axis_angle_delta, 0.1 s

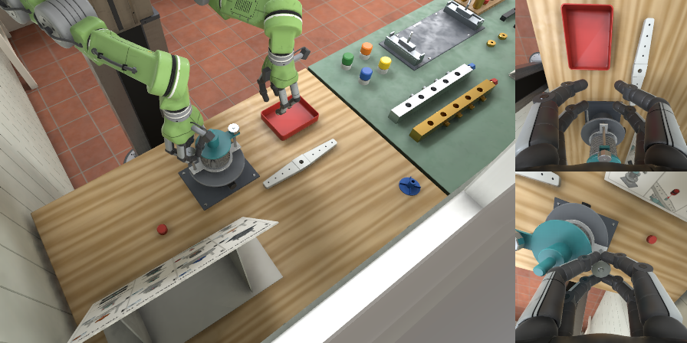R 512 -69 174, 0 0 -100, 35 -94 0, 0, tips 19 -7 144, 18 7 145, -18 6 145, -18 -6 145. L 503 210 169, 0 0 -100, 100 -1 0, 38, tips 18 26 146, 18 -27 146, -18 -27 146, -18 27 147. Base. Camera 1017 -221 901, -42 30 -85, 58 81 0

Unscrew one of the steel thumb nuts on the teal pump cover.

right position: 0.0 0.0 -0.1; rotation: -0.01 0.03 -1.00 2.0; gripper: 1.9; thumb: -0.1 -1.1 0.3; index: 0.0 1.1 0.2; middle: 0.0 1.2 0.2; ring: 0.0 -1.2 0.2
left position: 0.0 0.0 0.0; rotation: -0.63 0.77 0.05 0.1; gripper: 2.8; thumb: 0.0 -0.3 0.0; index: 0.0 0.5 -0.1; middle: 0.0 0.5 -0.1; ring: 0.0 -0.6 -0.1
base: 0.0 0.0 0.0
